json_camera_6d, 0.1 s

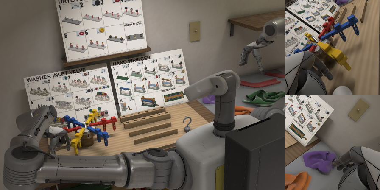R 527 -139 1563, 8 90 42, -46 -34 82, 104, tips 9 -10 133, 25 112 135, 7 113 135, -11 113 131. L -339 242 1352, 8 90 42, -45 41 -79, 42, tips 12 -11 134, 16 -91 136, 7 -47 80, -11 -43 71. Base. Camera 826, -8 -90 -42
{"right": {"position": [0.527, -0.139, 1.563], "rotation": [-0.885, 0.257, -0.388, -0.458, -0.342, 0.820], "gripper": 0.104, "thumb": [0.009, -0.010, 0.133], "index": [0.025, 0.112, 0.135], "middle": [0.007, 0.113, 0.135], "ring": [-0.011, 0.113, 0.131]}, "left": {"position": [-0.339, 0.242, 1.352], "rotation": [0.888, 0.127, -0.441, -0.452, 0.408, -0.793], "gripper": 0.042, "thumb": [0.012, -0.011, 0.134], "index": [0.016, -0.091, 0.136], "middle": [0.007, -0.047, 0.080], "ring": [-0.011, -0.043, 0.071]}, "base": [0.000, 0.000, 0.000]}

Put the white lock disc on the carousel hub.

{"right": {"position": [0.527, -0.139, 1.563], "rotation": [-0.885, 0.256, -0.388, -0.458, -0.341, 0.821], "gripper": 0.104, "thumb": [0.009, -0.010, 0.133], "index": [0.025, 0.112, 0.135], "middle": [0.007, 0.113, 0.135], "ring": [-0.011, 0.113, 0.131]}, "left": {"position": [-0.338, 0.251, 1.356], "rotation": [0.889, 0.127, -0.441, -0.452, 0.408, -0.793], "gripper": 0.042, "thumb": [0.012, -0.010, 0.134], "index": [0.016, -0.091, 0.136], "middle": [0.006, -0.047, 0.079], "ring": [-0.011, -0.043, 0.071]}, "base": [0.000, 0.000, 0.000]}
